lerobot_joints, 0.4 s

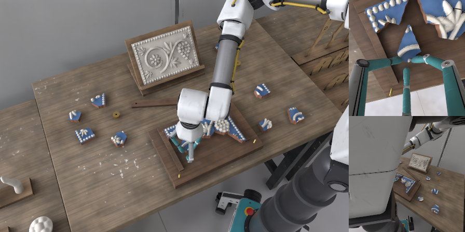R joints 74 24 -118 114 60 -66 -81, 404 -3 46, 0 0 -100, -100 -2 0, 21, tips 0 -17 199, 15 8 200, -15 8 200. Torso joints 541. Base. Camera 264 446 997, 21 -50 -84, -92 -39 0
{"j1.pos": 73.9, "j2.pos": 24.0, "j3.pos": -118.2, "j4.pos": 113.9, "j5.pos": 60.0, "j6.pos": -66.3, "j7.pos": -80.7, "grip.pos": 12, "thumb_x.pos": 0.0, "thumb_y.pos": -17.2, "thumb_z.pos": 199.5, "index_x.pos": 14.9, "index_y.pos": 8.5, "index_z.pos": 199.8, "middle_x.pos": -14.7, "middle_y.pos": 8.1, "middle_z.pos": 199.6, "t1.pos": 540.8, "forward.pos": 0.0, "left.pos": 0.0, "turn_left.pos": 0.0}

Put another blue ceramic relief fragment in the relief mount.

{"j1.pos": 74.4, "j2.pos": 26.1, "j3.pos": -118.4, "j4.pos": 114.2, "j5.pos": 60.2, "j6.pos": -65.6, "j7.pos": -82.6, "grip.pos": 13, "thumb_x.pos": 0.0, "thumb_y.pos": -17.3, "thumb_z.pos": 199.4, "index_x.pos": 15.4, "index_y.pos": 8.6, "index_z.pos": 199.9, "middle_x.pos": -15.1, "middle_y.pos": 8.2, "middle_z.pos": 199.7, "t1.pos": 540.8, "forward.pos": 0.1, "left.pos": 0.0, "turn_left.pos": 0.0}
